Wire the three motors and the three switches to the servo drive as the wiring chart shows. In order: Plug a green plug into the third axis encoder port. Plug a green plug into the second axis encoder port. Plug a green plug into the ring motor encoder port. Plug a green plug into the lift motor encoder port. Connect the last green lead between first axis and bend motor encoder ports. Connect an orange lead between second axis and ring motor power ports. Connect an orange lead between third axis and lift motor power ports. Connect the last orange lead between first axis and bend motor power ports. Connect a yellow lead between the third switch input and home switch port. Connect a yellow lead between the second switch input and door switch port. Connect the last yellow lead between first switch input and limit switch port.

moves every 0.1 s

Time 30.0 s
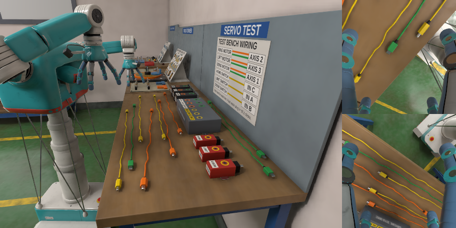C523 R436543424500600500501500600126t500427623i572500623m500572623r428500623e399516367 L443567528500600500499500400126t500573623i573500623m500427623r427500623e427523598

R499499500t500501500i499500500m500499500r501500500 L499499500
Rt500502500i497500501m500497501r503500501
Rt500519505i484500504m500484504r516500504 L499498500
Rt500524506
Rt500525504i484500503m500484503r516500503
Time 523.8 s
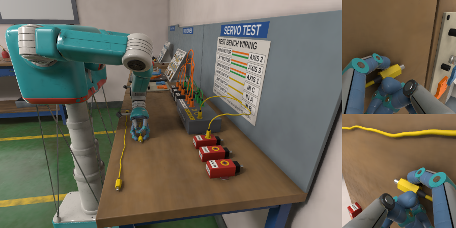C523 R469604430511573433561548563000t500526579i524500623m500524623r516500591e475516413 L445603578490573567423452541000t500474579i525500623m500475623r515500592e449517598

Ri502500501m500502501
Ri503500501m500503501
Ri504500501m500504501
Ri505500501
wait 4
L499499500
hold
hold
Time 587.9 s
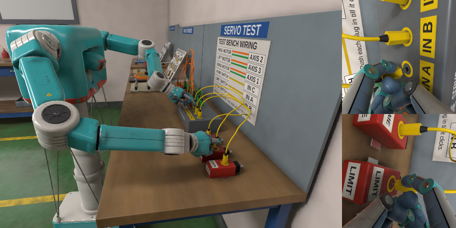C523 R539594399568543559571440462000t500526578i514500625m500517625r516500591e434552354 L527586477581558495458553427000t500474579i514500624m500479626r515500593e465525543

R498501499
hold
hold
R499501500
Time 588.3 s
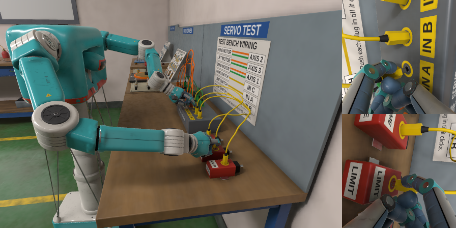C523 R539594399568543560570440462000t500526578i514500625m500517625r516500592e433553354 L527586477581558495458553427000t500474579i514500624m500479626r515500593e465525543

R498502500
hold
R498501500
R499501500
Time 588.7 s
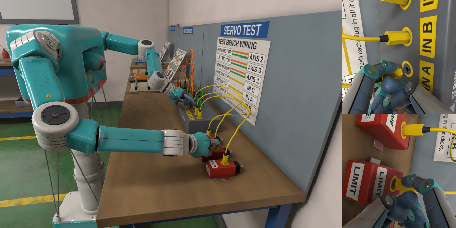C523 R538595399568543559570440462000t500526578i514500625m500517625r516500592e433553354 L527586477581558495458553427000t500474579i514500624m500479626r515500593e465525543

R499502500
R499499500500500500500
hold
hold
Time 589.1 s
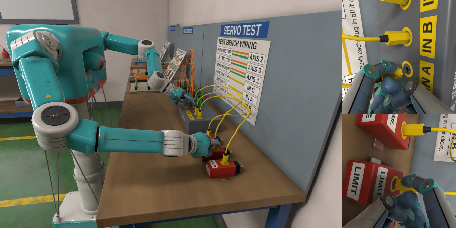C523 R538595399568542559570440462000t500526578i514500625m500517625r515500592e433553354 L527586477581558495458553427000t500474579i514500624m500479626r515500592e465525543

hold
hold
hold
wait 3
L499499500
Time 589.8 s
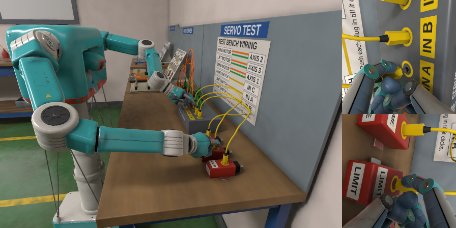C523 R538595399568542559570440462000t500526578i514500625m500517625r516500591e433553354 L527586477581558495458553427000t500474579i514500624m500479626r515500593e465525543

R499498500500500501500
L499499499
L499499499
L499500500
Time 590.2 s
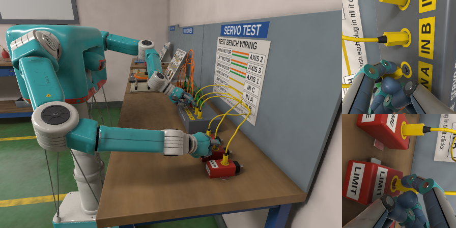C523 R538595399568543559571440462000t500526578i513500625m500517625r516500592e433553354 L527586477581558495458553427000t500474579i514500624m500480626r515500592e465525543

hold
L499499500
L499499500
hold
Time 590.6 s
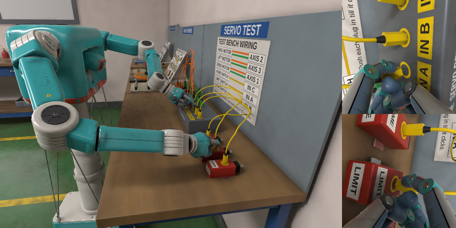C523 R538595399568543559571440462000t500526578i513500625m500517625r516500592e433553354 L527586477581558495458553427000t500474579i514500625m500480626r515500593e465525543

L499500501
hold
hold
hold
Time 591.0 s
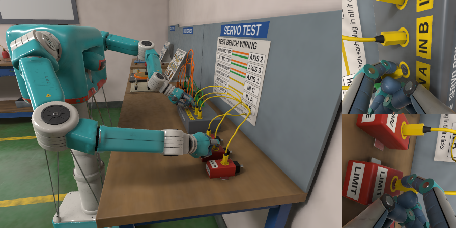C523 R538595399568543559571440462000t500526578i513500625m500517625r515500592e433553354 L527587477581558495458553427000t500474579i514500625m500480626r515500592e465526543

L500500500
hold
L499501500
hold
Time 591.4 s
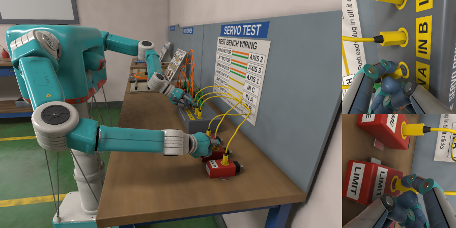C523 R538595399568543559571440462000t500526578i513500625m500517625r516500592e433553354 L527587477582558495458553427000t500474579i514500625m500480626r515500593e464526543

L499501499
hold
L499501500
hold
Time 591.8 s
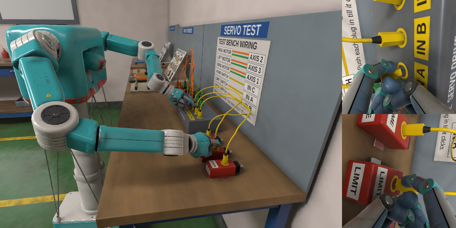C523 R538595399568543559571440462000t500526578i513500625m500517625r516500591e433553354 L527588477582558495458553427000t500474579i514500625m500480626r515500593e464526543

L499501500
hold
hold
L500500499
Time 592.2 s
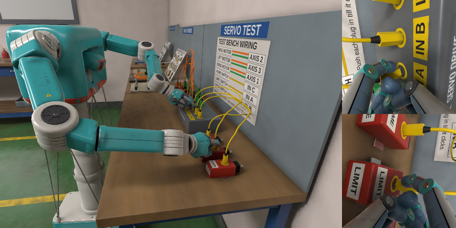C523 R538595399568543559571440462000t500526578i513500625m500517625r516500592e433553354 L527588477582557495458553427000t500474579i514500625m500481626r515500592e464527543

hold
L499501500
hold
L499502500
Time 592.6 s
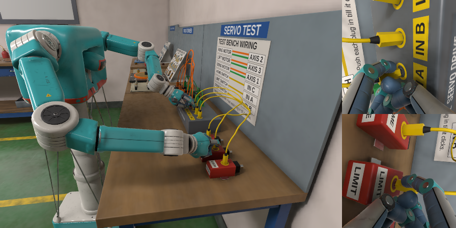C523 R538595399568543559571440462000t500526578i513500625m500517625r516500592e433553354 L527588477582557495458553427000t500474579i515500625m500481626r515500593e464527543

hold
hold
hold
Li506500500m500493501
Lm500493500
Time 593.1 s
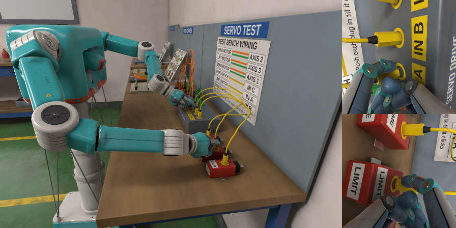C523 R538595399568543559571440462000t500526578i513500625m500517625r515500592e433553354 L527589477582558495458553427000t500474579i517500625m500479626r515500592e464527543

Li506500499m500494499
Li507500499m500495499r503500492
Li507500500m500498499
Li505500500m500499499
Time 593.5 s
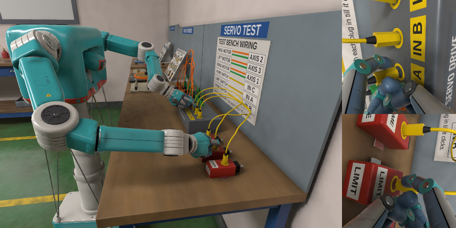C523 R538595399568543559571440462000t500526578i513500625m500517625r516500592e433553354 L527589477581558495458553427000t500474579i524500624m500474625r515500593e464527543

hold
Li501500499m500499499
Li501500499
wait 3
Ri505500500m500503499 Lr503500492
Ri506500500m500506499
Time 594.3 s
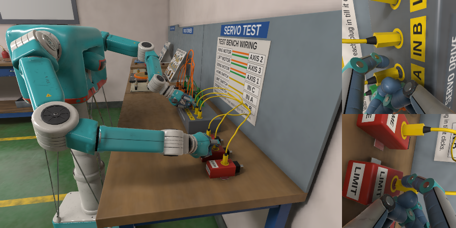C523 R538595399568543559571440462000t500526578i515500624m500518624r516500592e433553354 L527589477581558495458553427000t500474578i526500623m500473623r515500592e464527543

Ri506500500m500506499
Rt500497507i506500499m500508500
Ri506500499
Ri507500499m500504500
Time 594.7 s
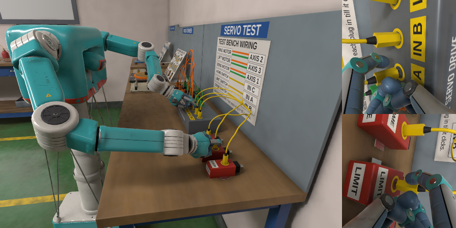C523 R538595399568543559571440462000t500526578i522500624m500526624r516500591e433553354 L527589477581558495458553427000t500474579i526500623m500473623r515500592e464527543

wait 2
Ri502500500
hold
Rt500498507
hold
L499497500
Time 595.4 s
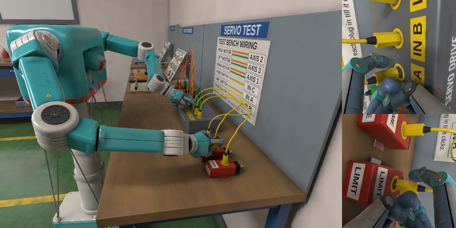C523 R538595399568543559571440462000t500526578i526500623m500527624r516500592e433553354 L527589477581558495458553427000t500474578i526500623m500473623r515500592e464527543

R499496500 L499495500
R499493501 L499492500
R500490501498500501500 L500489500501500501500
R500489501496500503500 L500487500
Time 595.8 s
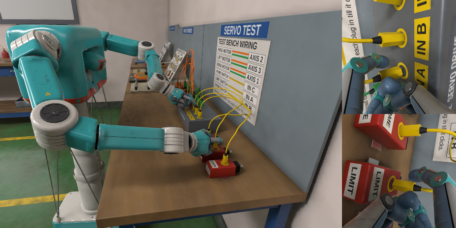C523 R538593399568544559571441463000t500526579i526500623m500527624r516500591e434550353 L527587477581558495457553427000t500474579i526500623m500473623r515500592e464526543

R502488502493500506500 L501487501502500503500
R503488502490499508500 L501488501503500504500e502486498
R503489501489499508500 L501489500504500504500
R502492501489500508500 L500491500503500504500
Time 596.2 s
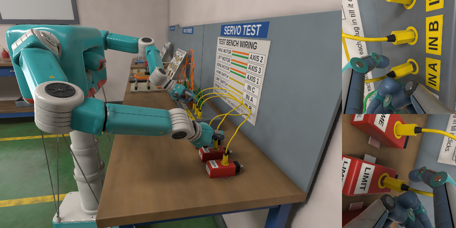C523 R540589400562558552577444471000t500526578i526500623m500527624r516500592e440537350 L528582477578563498454554429000t500474579i526500623m500473623r515500592e465521542

R501495500493500505500 L499495500502500503500
R500496500
hold
hold
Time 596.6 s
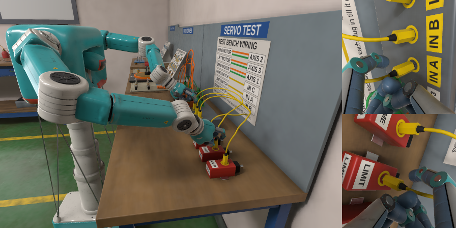C523 R540589400559564549580445475000t500526578i526500623m500527624r516500592e443533351 L528582477576565499453554430000t500474579i526500623m500473623r515500592e465520542

Li493500501m500508500
Lm500507501
Li492500499m500508499
Li490500498m500510498
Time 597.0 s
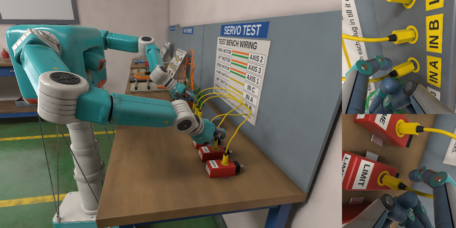C523 R540589400559564549580445475000t500526578i526500623m500527624r516500592e443533351 L528582477576565499453554430000t500474579i520500624m500480624r515500592e465520542

Li490500497m500511497
Li490500497m500510497
Li490500497m500510497
Li491500497m500510496
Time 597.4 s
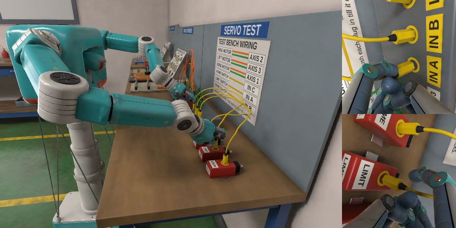C523 R540589400559564549580445475000t500526578i526500623m500527624r516500592e443533351 L528582477576565499453554430000t500474579i510500622m500488622r515500593e465520542

Li490500497m500510496
Li490500495
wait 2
Ri494500501m500494501
Ri492500500m500492499
Ri492500499m500491499
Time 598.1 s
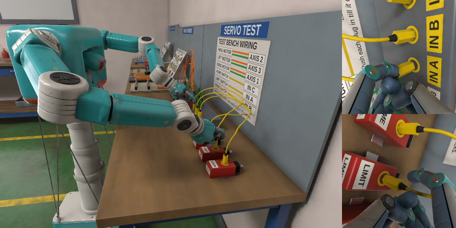C523 R540589400559564549580445475000t500526578i523500624m500523624r516500592e443533351 L528582477576565499453554430000t500474579i509500622m500489622r515500592e465520542

Ri490500498m500490498
Ri490500498m500490498
Ri490500497m500490497
Ri490500497m500490496
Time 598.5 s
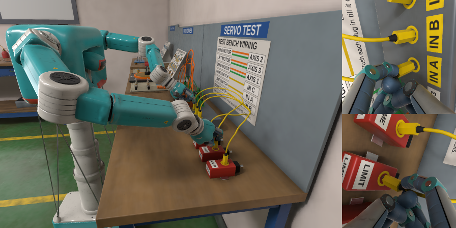C523 R540589400559564549580445475000t500526578i512500622m500513622r516500592e443533351 L528582477576565499453554430000t500475579i509500622m500489622r515500593e465520542

Ri490500496m500490496
Ri489500496m500490496
Ri490500495m500490496
hold
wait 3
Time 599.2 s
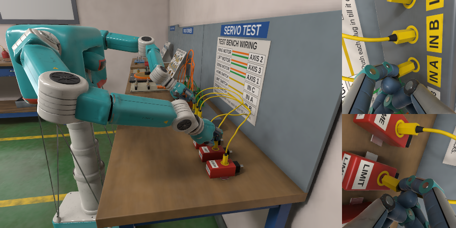C523 R540589400559564549580445475000t500526578i510500622m500512622r515500592e443533351 L528582477576565499453554430000t500475579i509500622m500489622r515500592e465520542

L500500500
L500501500
hold
L499502500
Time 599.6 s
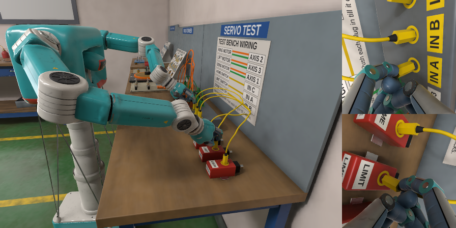C523 R540589400559564549580445475000t500526578i510500622m500512622r516500592e443533351 L528582477577564499453554430000t500474579i509500622m500489622r515500593e465520542

L499503500
L499503500
L499503500
L499504501
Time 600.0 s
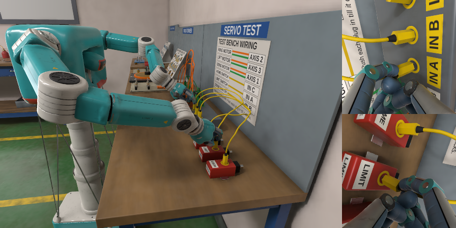C523 R540589400559564549580445475000t500526578i510500622m500512622r515500592e443533351 L528582477577564499453554430000t500474579i510500622m500488622r515500593e465521542

hold
L499505500
hold
L499505500
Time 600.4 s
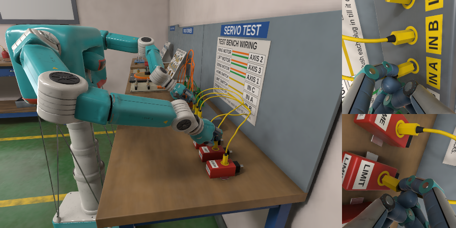C523 R540589400559564549580445475000t500526578i510500622m500512622r516500592e443533351 L528582477577564499454554430000t500474579i510500622m500488622r515500593e465521542

L499506500
hold
L499507501
hold
L499508501
L500509500
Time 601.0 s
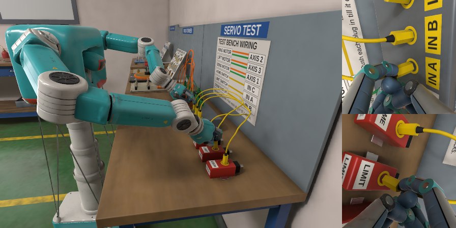C523 R540589400559564549580445475000t500526578i510500622m500512622r515500592e443533351 L528583477577564499454554430000t500474579i510500622m500488622r515500592e465521542

hold
L500506500
L500507500
L500508500
L500509500
hold
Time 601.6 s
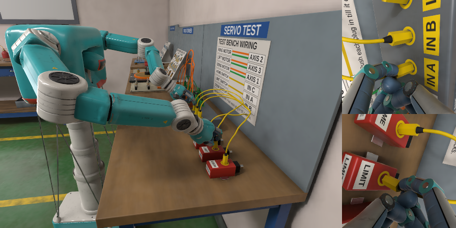C523 R540588400559564549580445475000t500526578i510500622m500512622r516500592e443533351 L528584477578563499454555430000t500474579i510500622m500488622r515500593e465522541

R501500500 L501500500500500501500
hold
L501500500
hold
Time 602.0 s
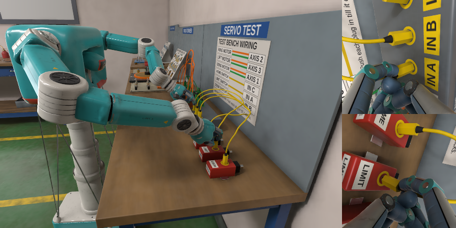C523 R540589400559564549580445475000t500526578i510500622m500512622r515500592e443533351 L528583477577563499454555430000t500474579i510500622m500488622r515500593e465522541

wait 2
L500500500500500501500
hold
R499501500 L500500501500500501500
R499502500
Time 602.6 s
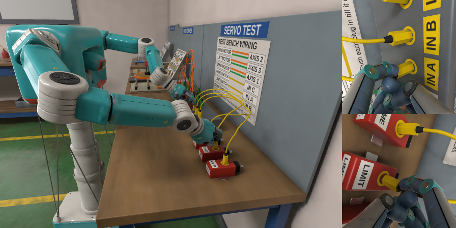C523 R540589400560564549580445475000t500526578i510500622m500512622r516500592e443533351 L528583477577564499453554430000t500474579i510500622m500488622r515500593e465522542

R499502499
hold
R499503500
R500504500
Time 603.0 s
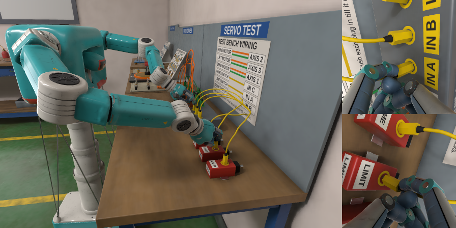C523 R540589400560564549579445474000t500526578i510500622m500512622r515500592e443533351 L528583477577564498453554430000t500474579i510500622m500488622r515500593e465522542

R500505500
R499505500
R499505500
R499506500
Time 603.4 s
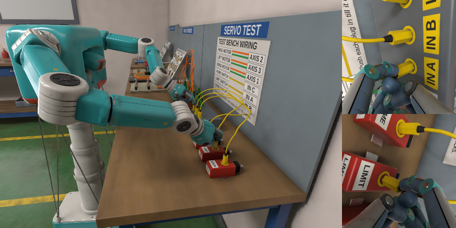C523 R540589400560563549579445474000t500526578i510500622m500512622r515500592e443534351 L528583477577564498453554430000t500475579i510500622m500488622r514500593e465522542

hold
R498506499
hold
R499506499
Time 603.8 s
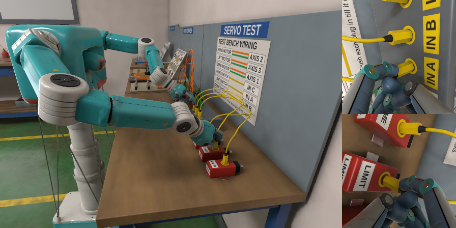C523 R540590400560563549579445474000t500526579i510500622m500513623r516500592e443534351 L528583477577564498453554430000t500474579i510500622m500488622r515500593e465522542

R499507500
R498508500
hold
R499507499
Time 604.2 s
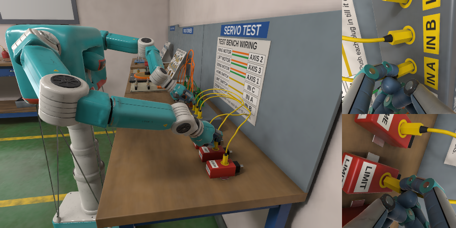C523 R540590400560563549579445474000t500526578i510500622m500513623r515500592e443535351 L528583477577564498453554430000t500475579i510500622m500488622r515500592e465522542

R499507499
hold
R499506499
R499507499
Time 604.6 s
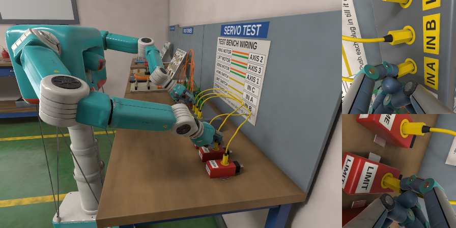C523 R540591400560563549579445474000t500526578i511500622m500513623r516500592e443536352 L528583477577564498453554430000t500474579i510500622m500488622r514500593e465522542

hold
R498508499
hold
R498509500
hold
R498510500
R498511500
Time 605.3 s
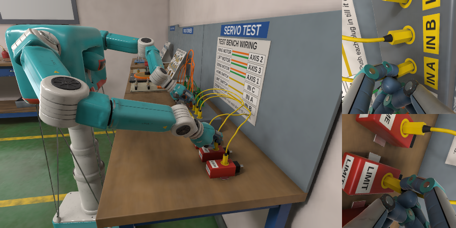C523 R540591400561563549579444474000t500526578i511500622m500513623r515500592e443536352 L528583478577564498453554430000t500475579i510500622m500488622r514500593e465522542

R498511500
R498512500
hold
R501500500500500500500
R499500500499500501500
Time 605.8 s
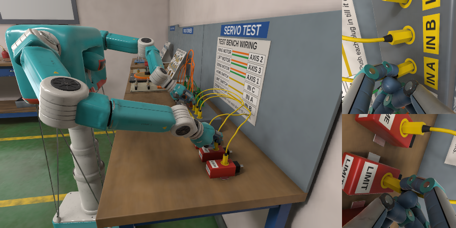C523 R540591400561562549579444474000t500526579i511500622m500513623r516500591e442536352 L528583477577564498453554430000t500474579i510500622m500488622r515500593e465522542

hold
hold
R499501500500500501500
hold
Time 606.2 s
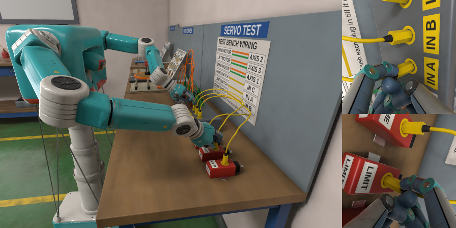C523 R540591400560563549579445474000t500526578i511500622m500513623r515500592e442536352 L528583477577564498453554430000t500475579i510500622m500488622r515500593e465522542

Li500500499m500501499
R498501500499499501500 Li506500500m500494500
hold
R498501500499500501500 Li506500499m500494499
Li506500499m500494499
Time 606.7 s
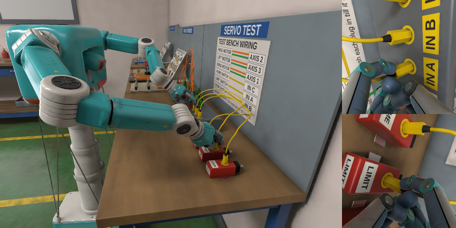C523 R540591400560564549579445474000t500526579i511500622m500513623r516500592e443535352 L528584478576565499453554430000t500474579i515500621m500483622r515500593e465522542

Li507500500m500492500
Li509500502m500493502
hold
Lm500498501
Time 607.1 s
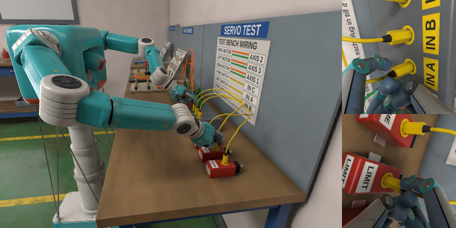C523 R540591400560564549579445474000t500526578i511500622m500513623r515500592e443535351 L528584478576565499453554430000t500474579i523500622m500476623r515500592e465522542

hold
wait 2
Ri499500499m500499499
Ri506500500m500506500
Rm500506500
